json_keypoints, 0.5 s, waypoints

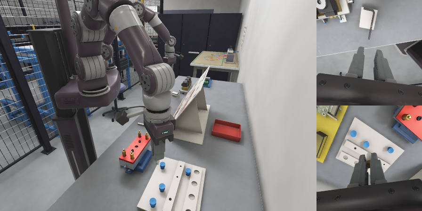R 296 -546 1013, 1 -1 -100, -24 97 -1, 11. L 486 232 1012, 0 0 -100, -78 -63 0, 24. Base. Camera 247 -892 1353, 13 88 -47, 99 -14 0
{"right": {"points": [294.8, -545.2, 1133.1, 299.5, -561.6, 1013.3, 291.9, -531.3, 1012.9]}, "left": {"points": [485.8, 231.2, 1131.6, 469.0, 218.0, 1011.6, 502.9, 245.3, 1011.7]}, "base": [0.0, 0.0, 0.000]}

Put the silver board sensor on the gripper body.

{"right": {"points": [235.6, -411.1, 1134.8, 238.5, -425.3, 1014.9, 232.1, -398.1, 1014.7]}, "left": {"points": [485.6, 232.4, 1131.4, 468.9, 219.1, 1011.3, 502.7, 246.4, 1011.5]}, "base": [0.0, 0.1, 0.000]}
